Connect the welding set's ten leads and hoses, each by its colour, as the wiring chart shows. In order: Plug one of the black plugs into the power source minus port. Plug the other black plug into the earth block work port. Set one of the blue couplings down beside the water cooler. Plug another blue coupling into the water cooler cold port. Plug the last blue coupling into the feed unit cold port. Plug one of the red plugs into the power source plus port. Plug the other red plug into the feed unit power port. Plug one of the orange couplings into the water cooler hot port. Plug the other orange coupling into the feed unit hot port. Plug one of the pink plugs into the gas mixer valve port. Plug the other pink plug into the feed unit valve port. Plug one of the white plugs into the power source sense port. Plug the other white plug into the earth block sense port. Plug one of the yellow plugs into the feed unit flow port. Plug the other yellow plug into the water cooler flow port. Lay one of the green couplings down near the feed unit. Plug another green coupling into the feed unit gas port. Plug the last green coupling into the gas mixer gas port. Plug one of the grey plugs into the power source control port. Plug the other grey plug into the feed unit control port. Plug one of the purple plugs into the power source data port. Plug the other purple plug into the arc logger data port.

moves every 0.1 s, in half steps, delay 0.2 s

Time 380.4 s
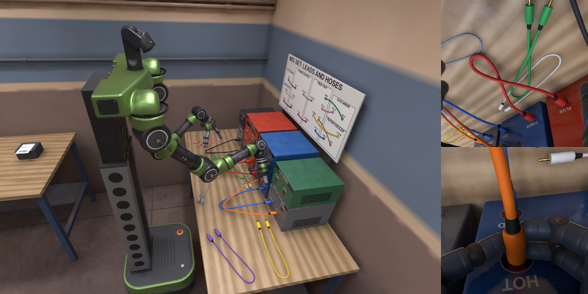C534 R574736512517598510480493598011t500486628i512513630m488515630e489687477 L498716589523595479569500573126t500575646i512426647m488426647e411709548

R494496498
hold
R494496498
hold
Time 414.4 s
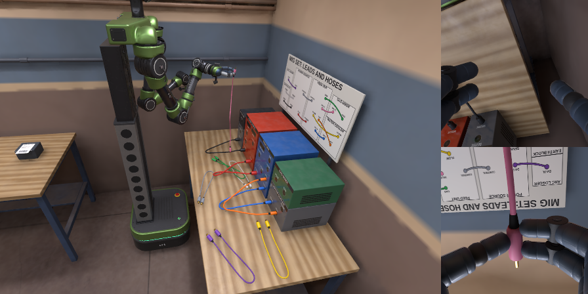C534 R528605610600509502498500600008t500488628i512513630m488512631e441663577 L451695705520598495524500597071t500544644i512457645m488457645e379669631

R490478497t500503499m500497499
R492484496i500497498
hold
hold
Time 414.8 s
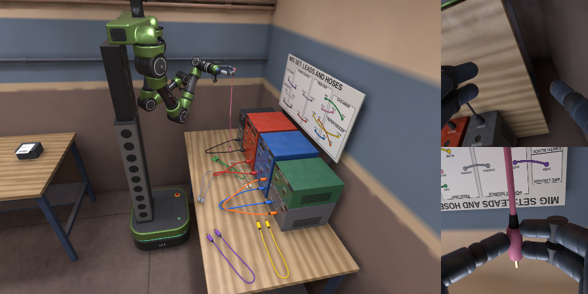C534 R527603610600509502498500600008t500487629i512513630m488512631e441663578 L451695705520598495524500597071t500544644i512457645m488457645e379669631

Ri500497499
hold
hold
B500494500
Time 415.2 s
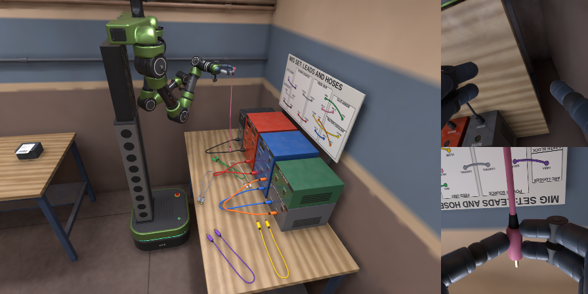C534 R527602610600509502498500600008t500487629i512513630m488512631e441662578 L451695705520598495524500597071t500544644i512457645m488457645e379669631

B500485500
B500474500
B500464500
B500455500
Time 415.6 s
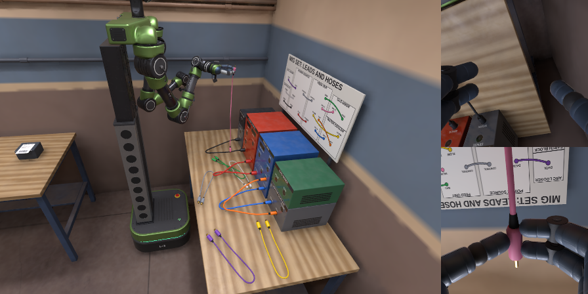C534 R528602605600509502498500600008t500487629i512513630m488512631e443663572 L452695700520598494524501597071t500544644i512457645m488457645e380669625

B501447499
B501441499
B500437500
B500435500
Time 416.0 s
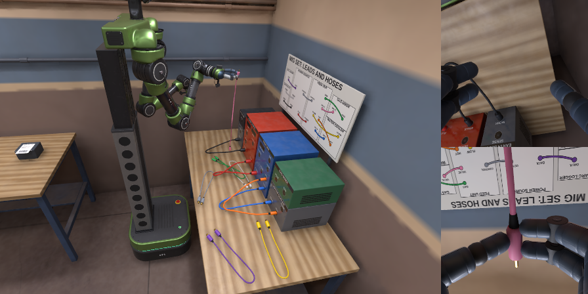C534 R533602581600509501499499600008t500487629i512513630m488512631e447663550 L457695676520598495524500597071t500544644i512457645m488457645e385669603

B500434500
B500435499
B500438499
B501442500
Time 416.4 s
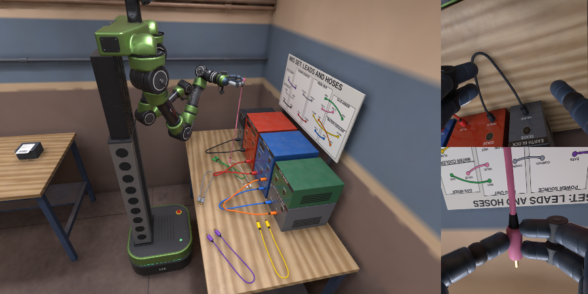C534 R538602553600509502499500600008t500487629i512513630m488512631e453662522 L462695648520598495524500597071t500544644i512457645m488457645e391669574

B501448500
B500455500
B500464500
B500474500
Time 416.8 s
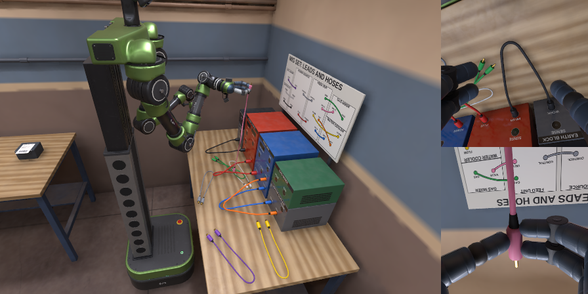C534 R544602529600509502499499600008t500487629i512513630m488512631e457662499 L467695624520598495524500597071t500544644i512457645m488457645e396669552

B500485499
hold
hold
hold
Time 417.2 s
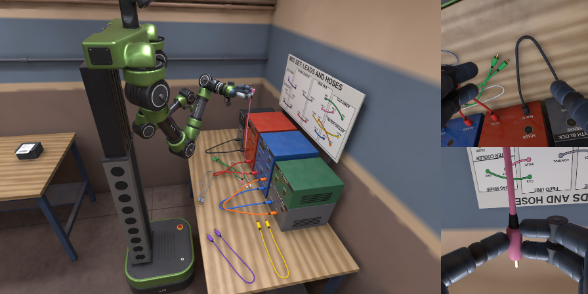C534 R545602521600509501499499600008t500487629i512513630m488512631e459662491 L469695617520598495524500597071t500544644i512457645m488457645e397669544

hold
hold
hold
hold
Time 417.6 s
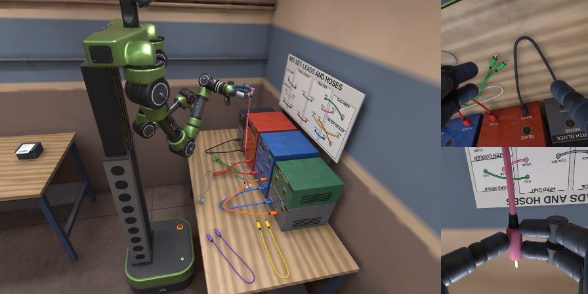C534 R544602523600509501499500600008t500487629i512513630m488512631e459662492 L469695618520598495524500597071t500544644i512457645m488457645e397669544

hold
hold
hold
hold
